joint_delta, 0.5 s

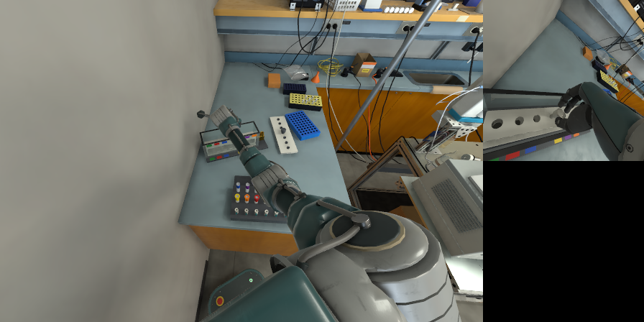R joints 40 12 -11 60 -13 -70 51, 705 -288 117, 4 -1 -100, 71 -70 4, 17, tips 14 31 125, 23 65 125, 3 61 123, -10 40 66, -22 39 60. Torso joints 911. Base. Head -29 54. Camera 120 -39 743, 52 -28 -81, -48 -88 0

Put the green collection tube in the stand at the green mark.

R350559528821560347444503t501497499i500500500m503503502r500500499l500500500 B500500500
